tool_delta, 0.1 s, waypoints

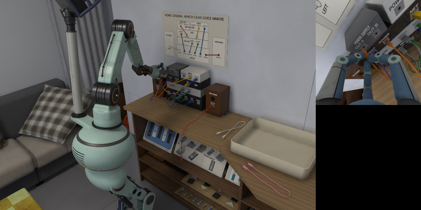R 0 683 1831, 67 43 60, -15 88 -46, 7, tips 0 -18 147, 9 2 137, -8 2 137. Base. Camera 923, -3 45 89, 100 7 0

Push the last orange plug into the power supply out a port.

R501500505490499499493t500501500i490498494m510498493 B500500500
